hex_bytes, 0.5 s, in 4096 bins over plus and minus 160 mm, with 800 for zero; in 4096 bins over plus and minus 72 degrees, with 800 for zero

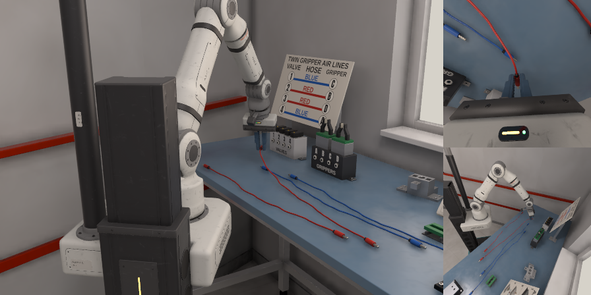R 131 459 1588, 7 97 25, -96 0 29, 11. Base. Camera 539, -1 28 96, 100 2 0

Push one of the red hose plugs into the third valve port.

43C8479808F6801B8EFFD800800800
